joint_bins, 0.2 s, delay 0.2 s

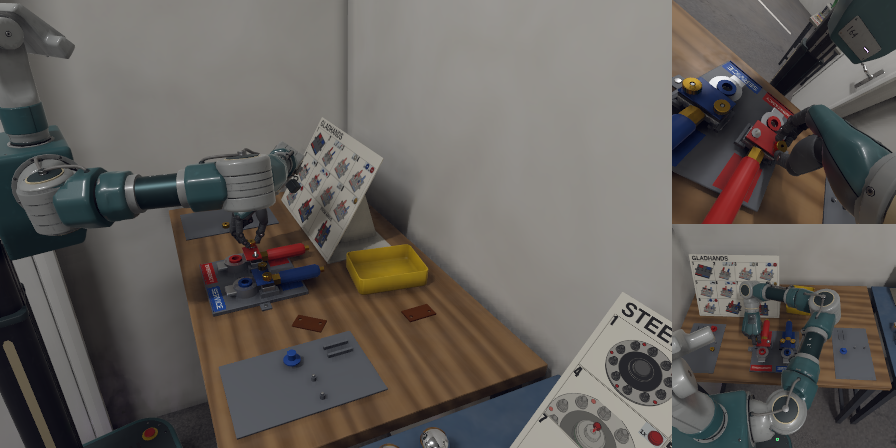R joints 97 34 -107 89 129 -95 -121, 451 -101 945, -1 2 -100, -99 16 1, 12, tips 14 34 124, 24 60 125, 6 60 125, -10 43 56, -22 42 51. Torso joints 680. Base. Camera 51 -1087 1530, 49 74 -46, 83 -56 -1

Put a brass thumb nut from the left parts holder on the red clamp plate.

131 153 125 152 122 176 190 0 128 128 128 128 128 128 128 128 128 128 128 128 128 128 128 130 128 128 128
